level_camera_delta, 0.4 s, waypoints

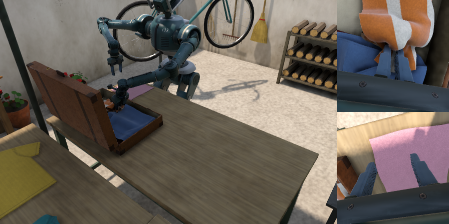R -397 879 1826, 0 100 -1, 65 1 76, 59. L -352 962 1480, -31 91 26, 64 0 76, 8. Base. Camera 1013, -1 56 83, 100 2 0

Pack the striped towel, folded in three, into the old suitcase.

R500500500 L501504500500500499515
